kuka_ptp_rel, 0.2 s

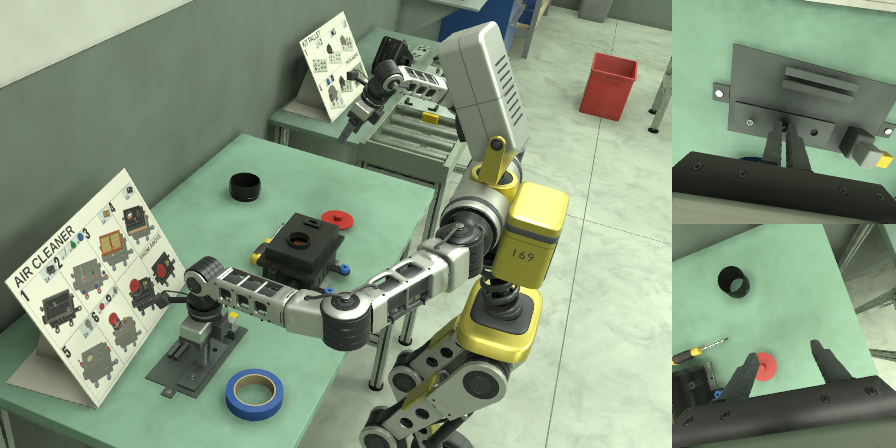R joints 92 61 -69 115 -100 97 56, 461 -266 220, 40 -3 -92, -8 -100 0, 72. L joints 79 68 -86 76 -93 83 9, 466 470 29, 0 0 -100, 2 -100 0, 8. Torso joints 394. Base. Camera -61 1363 1075, 25 -79 -56, -92 -38 11

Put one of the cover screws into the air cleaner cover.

L: PTP_REL {A1 1.50, A2 0.32, A3 0.72, A4 0.72, A5 0.02, A6 2.21, A7 0.34}
L: GRIP(0.4)
